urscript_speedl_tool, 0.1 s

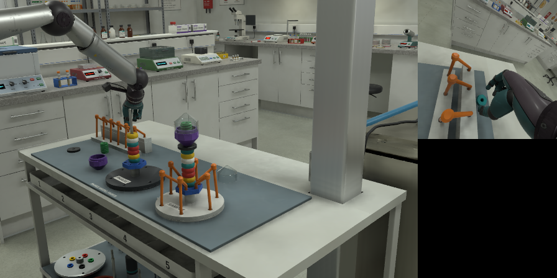R -325 438 1618, -14 99 -3, -24 0 97, 27, tips 15 17 125, 15 76 125, 6 44 74, -10 40 66, -22 39 59. Base. Camera 486, -1 29 96, 100 3 0

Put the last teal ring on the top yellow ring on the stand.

speedl(in_tool([-0.009, -0.010, 0.034, 0.00, 0.00, 0.00]), a=5)
rq_move(186)
set_thumb([0.000, 0.020, 0.000])
set_index([0.000, -0.015, 0.000])
set_middle([0.000, 0.000, 0.000])
set_ring([0.000, 0.000, 0.000])
set_little([0.000, 0.000, 0.000])
set_base([0.000, 0.000, 0.00])
